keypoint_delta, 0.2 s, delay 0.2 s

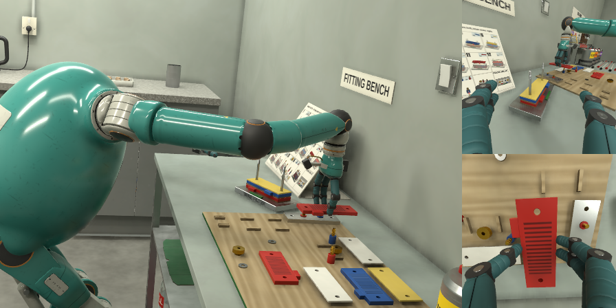R 316 490 1511, 0 100 0, -22 0 98, 52, tips 0 -35 146, 12 34 146, -12 34 146. L 32 454 1879, 84 8 -54, -54 0 -84, 126, tips 0 75 145, 12 -74 147, -12 -74 147. Base. Camera 583, 3 24 97, 99 -11 0

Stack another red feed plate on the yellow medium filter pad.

R499498502495501515503501486t500506499i500495499m500496499 L500500500 B500500500
